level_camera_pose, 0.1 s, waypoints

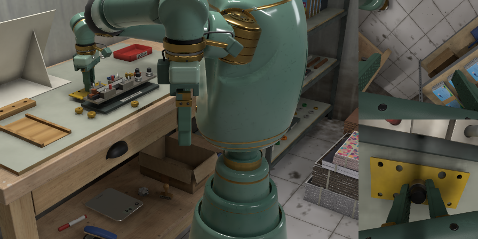R -314 594 1501, 0 100 0, -23 0 -97, 24. L 7 362 740, 0 100 0, -1 0 -100, 110. Base. Camera 638, 0 43 90, 100 1 0
R422649625500600500477500403024 L502591435500600500499500400110 B500500500

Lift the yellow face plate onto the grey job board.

R422652625500600500476500403013 B500500501
